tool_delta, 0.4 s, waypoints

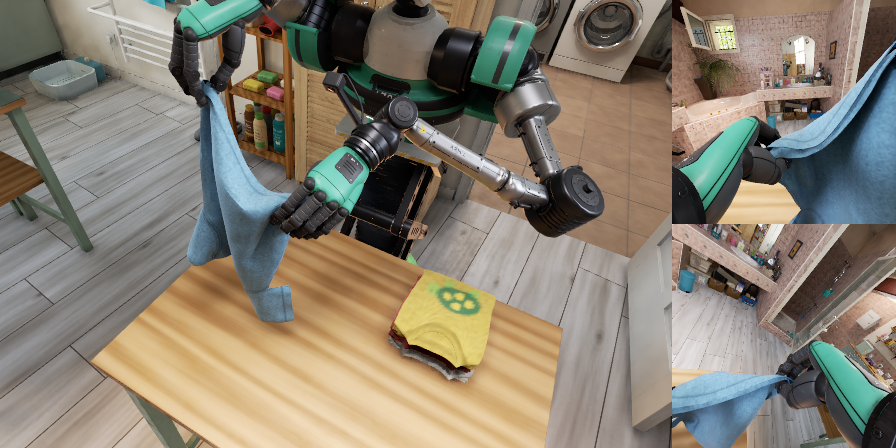R -155 275 517, -18 98 -12, -83 -21 -52, 0, tips 16 45 122, 22 57 126, 4 55 124, -12 50 122, -28 53 109. L -50 419 437, -66 74 -14, 19 34 92, 0, tips 17 -47 121, 20 -60 126, 4 -56 124, -13 -54 122, -27 -55 110. Base. Camera 745, 4 70 71, 100 -6 0

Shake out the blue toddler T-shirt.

R489497507493506476500t501516492i498484494m500495498r500500500l500500500 L501496461499481514500t501487494i500515494m500504498r500500500l500500500 B500500500
